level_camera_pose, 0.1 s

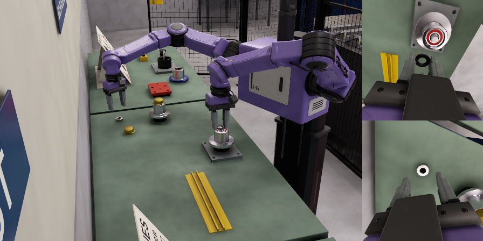R -315 689 1581, 1 100 0, 73 -1 68, 55. L 116 629 1233, 0 100 -1, 97 1 23, 31. Base. Camera 766, -2 44 90, 100 4 0
R421672645501600500573499568055 L529657558500600499597501523031 B500500500

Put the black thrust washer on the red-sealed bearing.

L531659568500600500597500523021
